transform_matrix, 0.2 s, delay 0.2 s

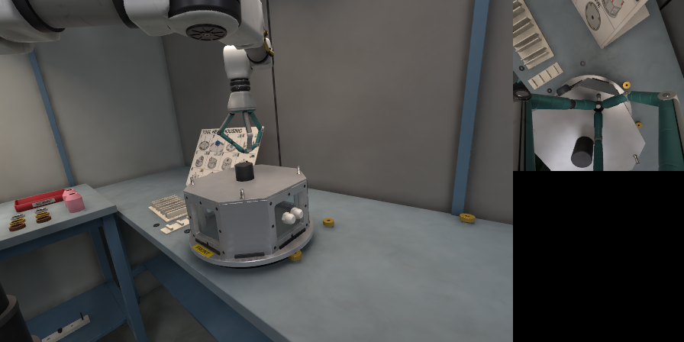R 461 -510 185, 0 3 -100, -1 -100 -3, 13, tips 0 -11 166, 12 7 167, -12 6 167. Base. Camera -237 -728 328, 94 25 -25, 23 -97 -10
matrix: 1.000 -0.015 -0.001 0.461 -0.015 -0.999 0.030 -0.510 -0.002 -0.030 -1.000 0.185; gripper: 0.013; thumb: 0.000 -0.011 0.166; index: 0.012 0.007 0.167; middle: -0.012 0.006 0.167
base: 0.000 0.000 0.000

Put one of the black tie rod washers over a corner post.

matrix: 1.000 -0.014 0.005 0.463 -0.015 -0.999 0.033 -0.511 0.005 -0.033 -0.999 0.154; gripper: 0.000; thumb: 0.000 -0.004 0.162; index: 0.001 0.000 0.160; middle: -0.001 0.000 0.160
